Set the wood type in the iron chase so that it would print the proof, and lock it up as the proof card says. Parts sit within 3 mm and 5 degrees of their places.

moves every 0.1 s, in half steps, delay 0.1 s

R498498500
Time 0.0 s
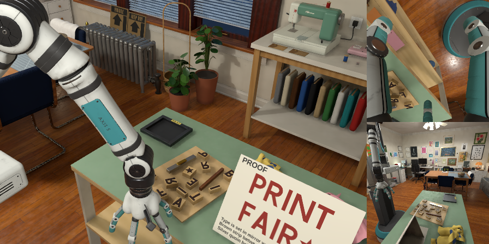C534 R474701417500600500418500557158t500410647i585472647m553573647r447573647l415472647e419552417

R496486501502508498500
R496468503505522495500
R495456507511546492500
R492452514520572488500
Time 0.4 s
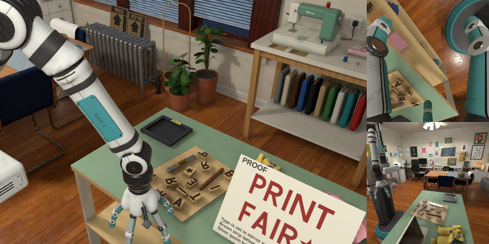C534 R474695419504600504430500571158t500410647i585472647m553573647r447573647l415472647e414548417

R491458516526588487500
R489468516531592490500
R491480516531584494500
R492490514530572497500
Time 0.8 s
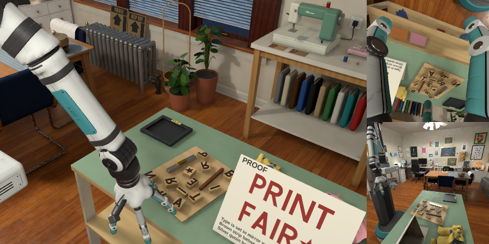C534 R472688423518597518488484598158t500410647i586472647m553573647r447573647l414472647e405542415

R492496512530566499500
R492498512533564500500
R492500512535564502500
R492500512533560502500
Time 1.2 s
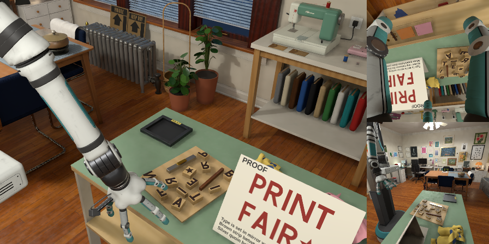C534 R471688425530591528535462585158t500410647i586472647m553573647r447573647l414472647e404542413

R494500509527546503500
R497500505519530503500
R498500502
hold
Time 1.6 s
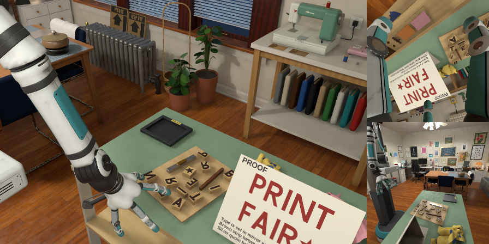C534 R470688427535587533555452568158t500410647i586472647m553573647r447573647l414472647e404542412

R498498500500500500500
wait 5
R498498500
hold
hold
R501480514496492499500
R503460530489482498500
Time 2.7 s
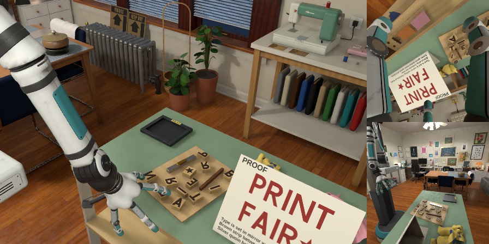C534 R470688427535588533555452568158t500410647i586472647m553573647r447573647l414472647e402541413

R505452550483472497500
R508454564479464496500
R510454567479460496500
R512452563481460497500
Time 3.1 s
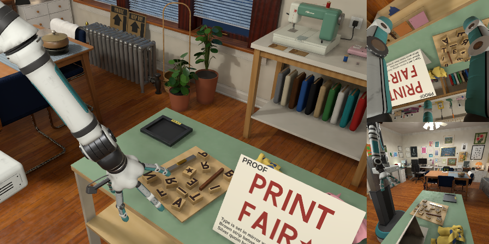C534 R471678439531591529536461585158t500410647i586472647m553573647r447573647l414472647e394537419

R512450557481462497500
R513446559481460497500
R511436571480452500500
R510426586476444500500
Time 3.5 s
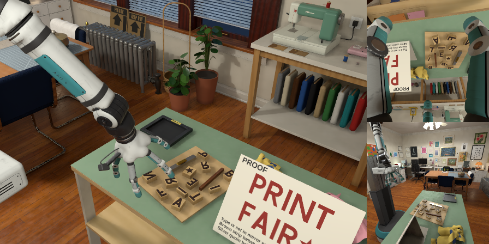C534 R474667452525594523507474596158t500410647i586472647m553573647r447573647l414472647e388535424

R511422592476440500500
R511420592478438502500
R512420589478438504500
R514420589481438506500
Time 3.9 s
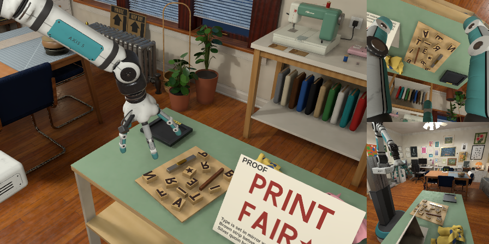C534 R476649472515598515463492592158t500410647i586472647m553573647r447573647l414472647e387535429

R514422589483438505500
R514424589483438507500
R516422589485436509500
R515426583488440510500
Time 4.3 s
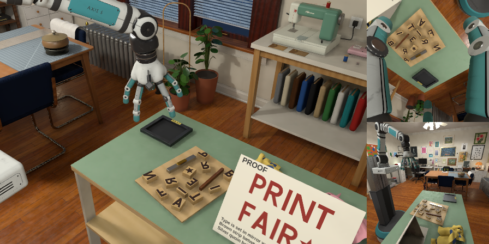C534 R479633492506600505424501566158t500410647i586472647m553573647r447573647l414472647e394540439

R509446559491458508500
R505468536497474505500
R501484514
R498494500500498502500
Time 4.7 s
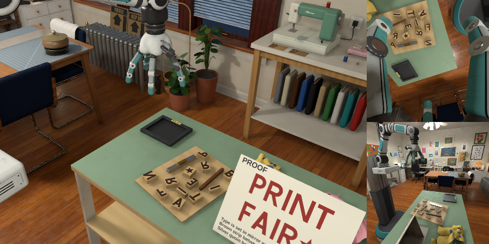C534 R481622504500600500409500541158t500410647i586472647m553573647r447573647l414472647e399544445

R499498496
hold
B501500500
B506497499
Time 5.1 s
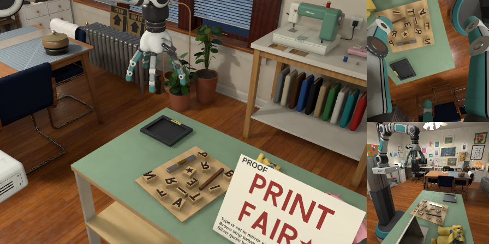C534 R480622504499600500409500541158t500410647i586472647m553573647r447573647l414472647e399544445

B514492497
B523486494
B532482492
B538478491
